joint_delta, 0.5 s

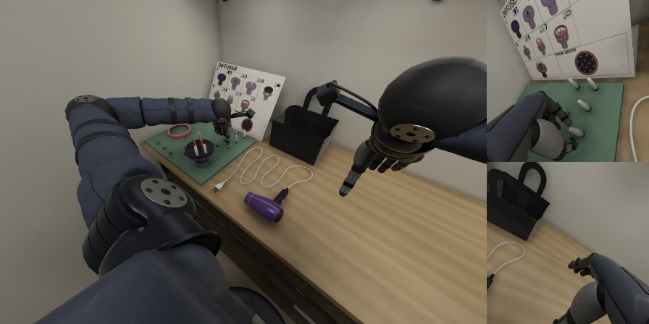R joints 113 7 -84 107 -102 98 -82, 435 76 235, 0 0 -100, 100 0 0, 96, tips 15 -12 123, 21 106 124, 4 106 125, -13 107 122, -28 104 102. L joints 43 96 -51 113 53 -72 83, 436 553 57, 0 0 -100, -58 -82 0, 8, tips 15 -31 124, 15 -64 126, 6 -43 74, -10 -40 66, -21 -39 60. Torso joints 582. Base. Head 49 44. Camera 104 62 497, 47 54 -70, 76 -65 0

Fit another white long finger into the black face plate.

L497498497499495505504499t500500500i500500500m500500499r500500499l500500500 B500500500
